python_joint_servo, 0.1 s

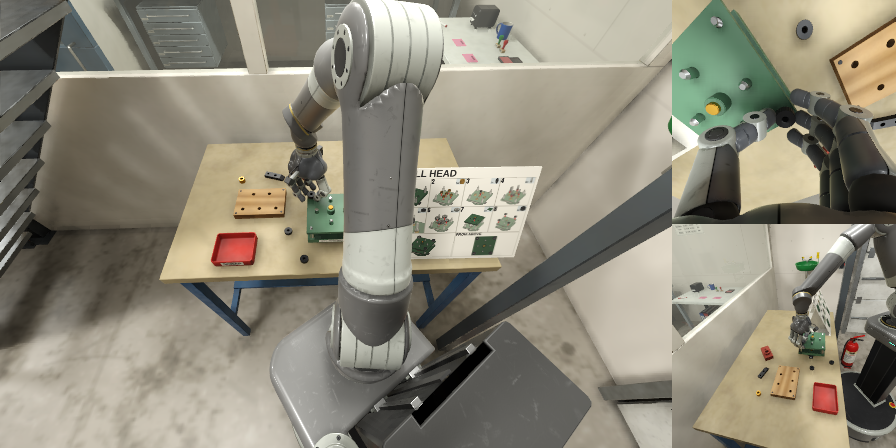R joints 39 26 23 112 -28 52 -42, 526 -170 125, 0 0 -100, 94 34 0, 23, tips 0 -22 176, 30 16 176, 0 24 178, -30 16 176. Torso joints 817. Base. Head -36 55. Camera -2 114 796, 46 -34 -82, -59 -81 0
arm.servo_j([0.689, 0.456, 0.403, 1.955, -0.488, 0.904, -0.729])
arm.gripper.move(0.023)
arm.move_thumb(0.000, -0.022, 0.176)
arm.move_index(0.030, 0.016, 0.176)
arm.move_middle(0.000, 0.024, 0.178)
arm.move_ring(-0.030, 0.016, 0.176)
torso.move(0.817)
base.move(0.000, 0.000, 0.000)
head.move(-0.629, 0.960)

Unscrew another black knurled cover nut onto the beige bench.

arm.servo_j([0.764, 0.477, 0.497, 1.948, -0.555, 0.921, -1.159])
arm.gripper.move(0.008)
arm.move_thumb(0.000, -0.013, 0.172)
arm.move_middle(0.000, 0.016, 0.176)
